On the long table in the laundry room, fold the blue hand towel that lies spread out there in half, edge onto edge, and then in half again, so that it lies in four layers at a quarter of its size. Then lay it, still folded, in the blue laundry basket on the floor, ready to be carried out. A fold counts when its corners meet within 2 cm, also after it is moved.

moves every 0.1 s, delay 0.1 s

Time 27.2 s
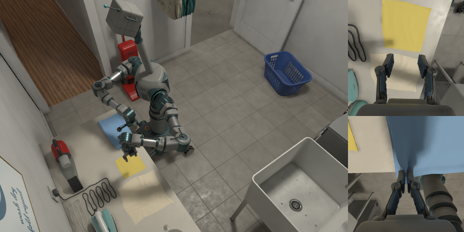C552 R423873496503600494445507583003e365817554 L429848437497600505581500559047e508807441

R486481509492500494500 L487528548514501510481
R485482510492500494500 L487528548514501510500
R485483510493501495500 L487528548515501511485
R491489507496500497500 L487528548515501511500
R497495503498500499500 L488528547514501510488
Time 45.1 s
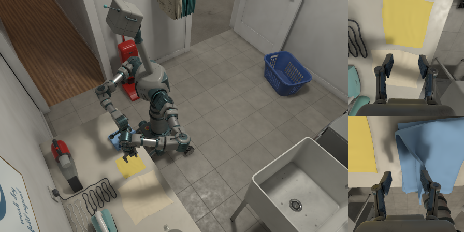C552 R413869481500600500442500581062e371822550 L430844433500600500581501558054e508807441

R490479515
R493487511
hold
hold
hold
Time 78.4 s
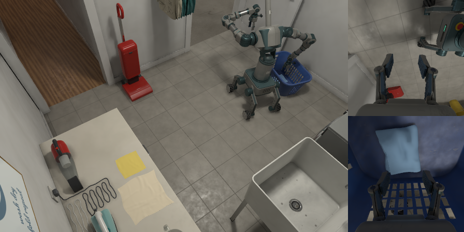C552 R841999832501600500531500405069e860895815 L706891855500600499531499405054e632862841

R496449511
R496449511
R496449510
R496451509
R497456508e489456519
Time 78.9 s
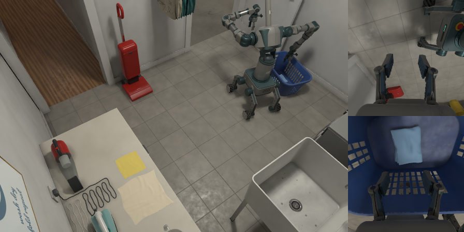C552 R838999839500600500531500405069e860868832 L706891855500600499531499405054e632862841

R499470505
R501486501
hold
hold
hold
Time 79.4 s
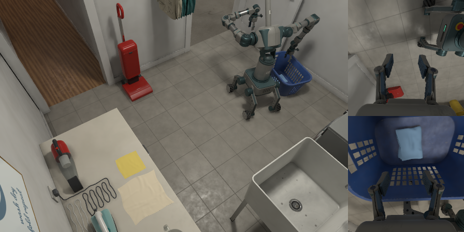C552 R837988842500600500531500405069e857855837 L706891855500600499531499405054e632862841

hold
hold
R501498498
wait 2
R486500506
R471503513
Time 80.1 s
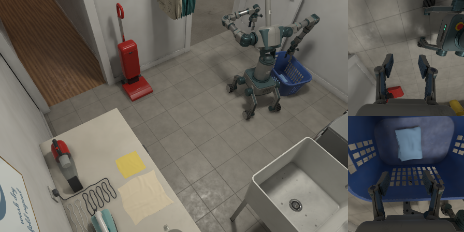C552 R838988842500600500531500405069e857855837 L706891855500600499531499405054e632862841

R464504517
R462504518
R465504517
R471503514
R483500509
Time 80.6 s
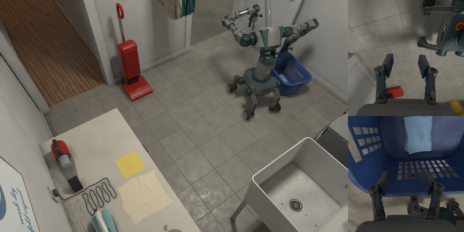C552 R820991851500600499531499405069e859869833 L706891855500600499531499405054e632862841

R493499502
hold
hold
hold
hold
B504498500
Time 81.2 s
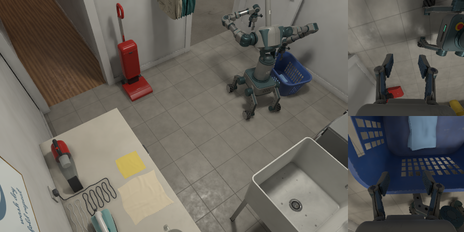C552 R816992853500600500531500405069e861875829 L706891855500600499531499405054e632862841

B516495500
R501498500 B530490500
B539487500
B538488500
B527492500
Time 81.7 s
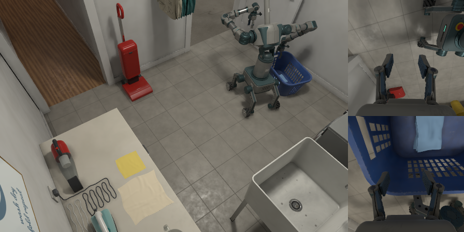C552 R816991864500600500531500405069e861875840 L706891867500600499531499405054e632862852

hold
hold
hold
hold
hold
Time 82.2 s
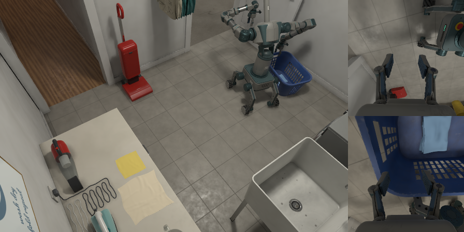C552 R815991871500600500531500405069e860874848 L706891873500600500531500405054e631862859

hold
hold
hold
hold
R500498499
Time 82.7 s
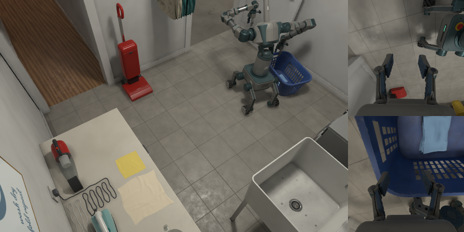C552 R816991871500600500531500405069e860874848 L706891874500600499531499405054e632862859

R502500495500499500460
R509505482500498500460
R515512469500497500476
R518519462501496500500
R517526462501495500509
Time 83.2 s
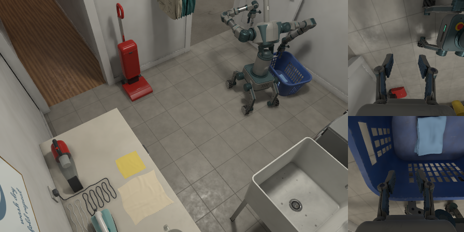C552 R820996863500600500534500406045e860873848 L706891873500600499531499405054e632862859

R514535467500496500500
R511542476500498500500
R507547484
R504549489501499500496
R501550492
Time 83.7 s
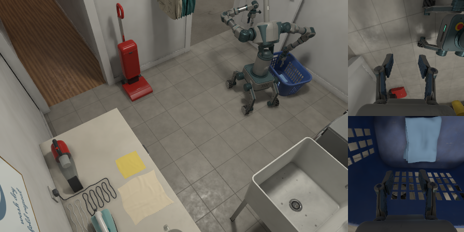C552 R826999850500600500539500408054e861891833 L706891873500600499531499405054e632862859

R501550494500500499496
R501550495
R501548495
R501542495
R501532496501500500500
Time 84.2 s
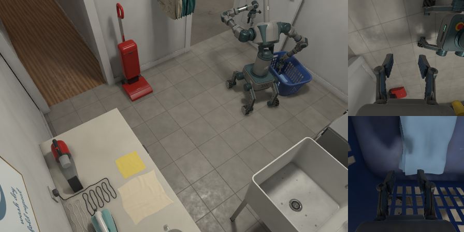C552 R827999846500600500539500408048e850916823 L706891873500600499531499405054e632862859

R501516498
hold
hold
hold
R503501500
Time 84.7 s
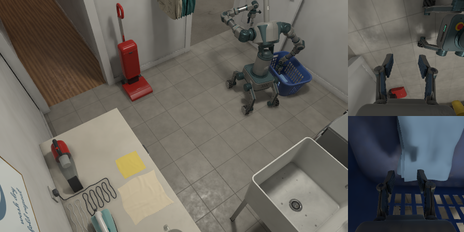C552 R827999846500600500539500408048e845923822 L706891873500600499531499405054e632862859

R512510502
R519518504
R519522505
R515521505500500499500
R508515503
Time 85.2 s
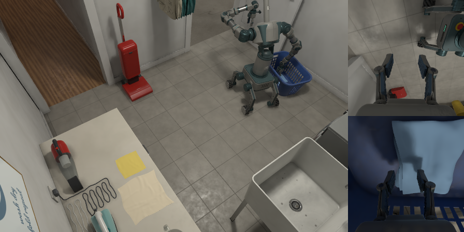C552 R835999847500600500539500408048e840928827 L706891873500600499531499405054e632862859

R503508501
R500503500
hold
R500497500
R500497499
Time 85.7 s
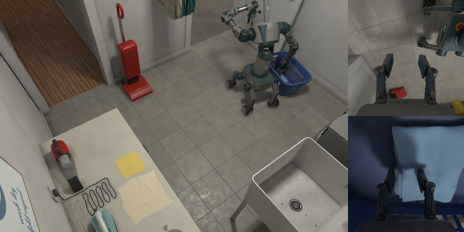C552 R836999848500600500539500408048e834933830 L706891873500600499531499405054e632862859

R500498499
R499499499
hold
R499498500
hold
hold
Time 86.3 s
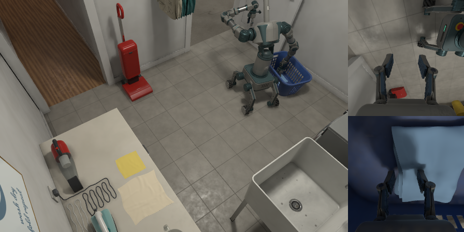C552 R836999848501600500539500408048e834933830 L706891873500600499531499405054e632862859

hold
hold
R499499500
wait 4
R500499499
hold
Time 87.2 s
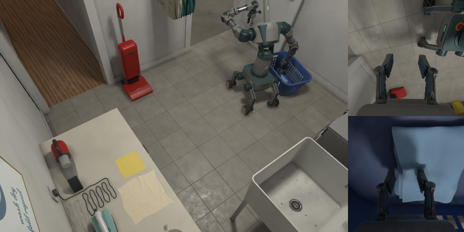C552 R836999848501600500539500408048e833933830 L706891873500600499531499405054e632862859

hold
R500496499500500500495
R500495498500500500489
R500496497
R500497497501500500493
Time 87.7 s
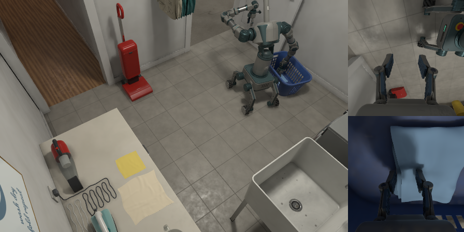C552 R837999848501600499539499408036e834933830 L706891873500600499531499405054e632862859

R500497496500500500495
R500497497
R500498498500500500500
hold
hold
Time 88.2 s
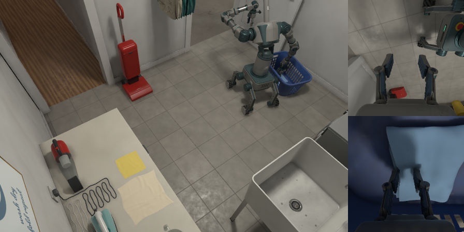C552 R837999847500600500539499408032e834933830 L706891873500600499531499405054e632862859

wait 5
R498497500
hold
hold
hold
R498498502501500500511
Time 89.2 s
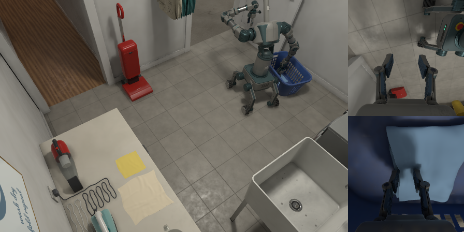C552 R837999847501600500539499408032e834933830 L706891873500600499531499405054e632862859

R497499504501500500513
R497501504
R498502502500500500496
R499500500
R500498498500500500491
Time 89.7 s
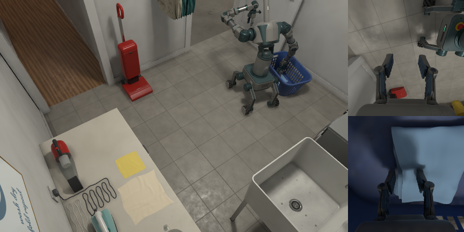C552 R836999848500600500539500408043e833934830 L706891873500600499531499405054e632862859

R500497497
R500498497500500500492
R500498496
R500498497
hold
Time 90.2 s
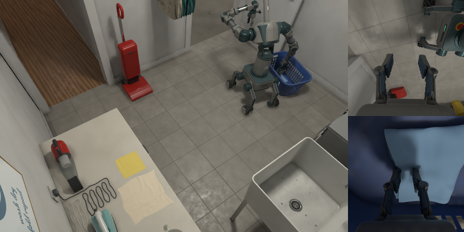C552 R836999847500600500539499408028e833934830 L706891873500600499531499405054e632862859

hold
R500497497500500500493
R500497496500500500490
R500497497501500500494
R500497497
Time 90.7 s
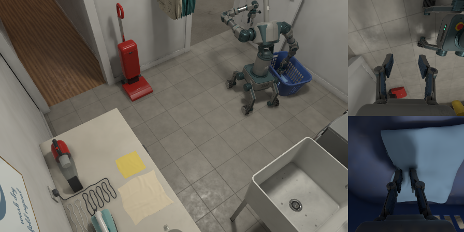C552 R837999846500600500539499408016e833933830 L706891873500600499531499405054e632862859

hold
hold
hold
R500498498500500500492
R501498496500500500492
hold
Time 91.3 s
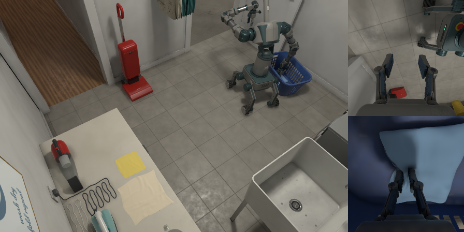C552 R837999845500600500539500408008e834933829 L706891873500600499531499405054e632862859

R500498498
hold
hold
hold
R500487497499500501500
R500475494499500502500
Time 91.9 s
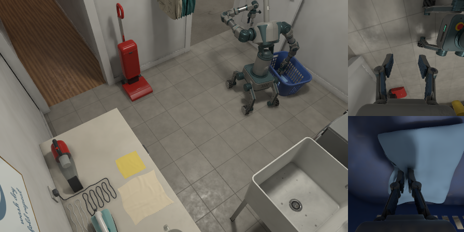C552 R838999844500600500539500408007e834933829 L706891873500600499531499405054e632862859

R501467493499500502500
R500464491499500502500
R500463489499500503500
R501463487499500504500
R502464486499500503500
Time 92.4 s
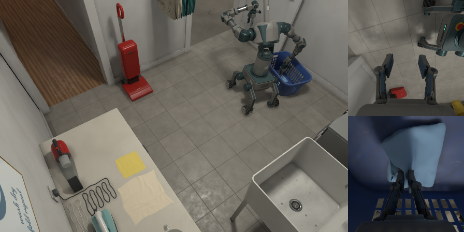C552 R838999840497600498539499408007e849918825 L706891873500600499531499405054e632862859

R501465485499500503500
R501465484499500504500
R501465484499500504500
R501468485499500503500
R501473487499501502500
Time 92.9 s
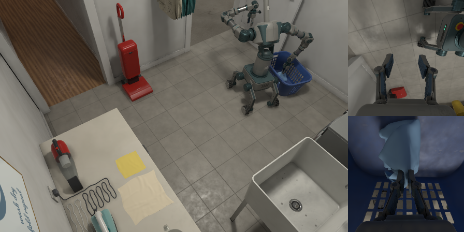C552 R840999833491600496539500408007e859901824 L706891873500600499531499405054e632862859

R500483492
R500492497500500501500
hold
hold
R499498499
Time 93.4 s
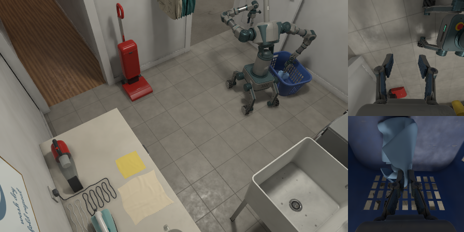C552 R840999830489599495539500408007e861894824 L706891873500600499531499405054e632862859

R500495495
R500490489
R501486484
R501485483
R501488486
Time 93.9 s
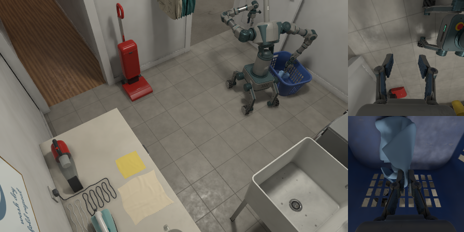C552 R840999826489599495539500408007e862891822 L706891873500600499531499405054e632862859

R500493493
Re500500499
hold
hold
R500498500
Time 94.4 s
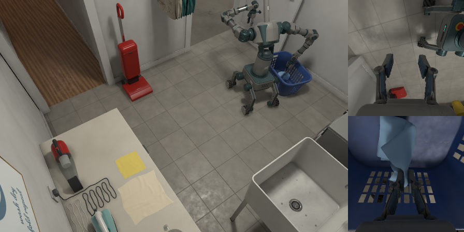C552 R841999822489599495539500408007e863888819 L706891873500600499531499405054e632862859

hold
hold
hold
hold
hold
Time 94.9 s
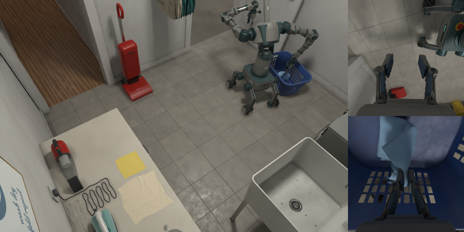C552 R841999823489599495539500408007e863889819 L706891873500600499531499405054e632862859

hold
hold
hold
hold
hold
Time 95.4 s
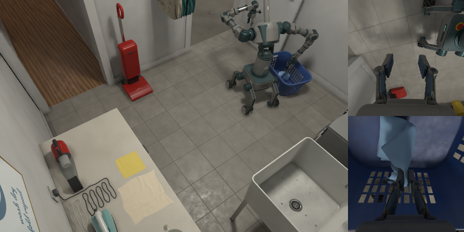C552 R841999823489599495539500408007e863889819 L706891873500600499531499405054e632862859

hold
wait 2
R500509496500503499500
R500521494500507499500
R500528493500509499500
R500528494500509499500
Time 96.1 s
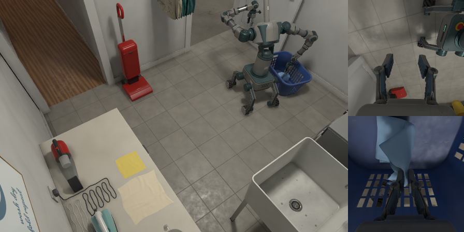C552 R841999821489599496534500406007e862893816 L706891873500600499531499405054e632862859

R500527493500509499500
R501523494501508499500
R501513496
hold
hold
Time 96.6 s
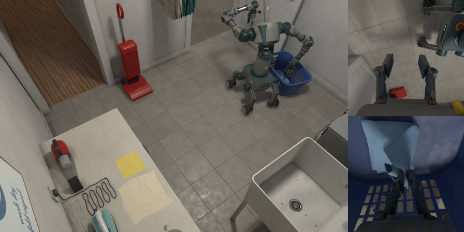C552 R841999819490599498521500402007e856906812 L706891873500600499531499405054e632862859

hold
hold
hold
hold
hold
